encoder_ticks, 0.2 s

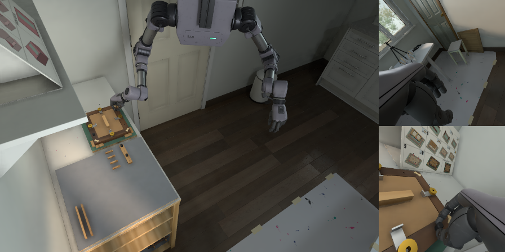R joints -32 21 100 -17 -94 130, 145 -509 56, -4 -12 -99, -50 -86 13, 0, tips 11 38 123, 21 58 125, 5 45 62, -12 43 56, -28 40 51. L joints -20 42 122 25 -59 24, 402 400 202, 1 -1 -100, -100 1 -1, 34, tips 15 -23 124, 23 -71 125, 5 -71 125, -11 -40 66, -27 -38 60. Torso joints 710. Base. Camera 1274 -169 1142, -67 9 -73, 4 100 8
1687,2288,3189,1853,977,3532,0,11,38,123,21,58,125,5,45,62,-12,43,56,-28,40,51,1816,2526,3436,2333,1373,2321,34,15,-23,124,23,-71,125,5,-71,125,-11,-40,66,-27,-38,60,710,0,0,2048

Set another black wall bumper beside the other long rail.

1689,2281,3172,1849,987,3532,0,15,49,119,21,46,120,5,45,62,-12,43,56,-27,40,51,1812,2534,3439,2335,1375,2327,34,15,-23,124,23,-71,125,5,-71,124,-11,-40,66,-27,-38,59,709,0,0,2048
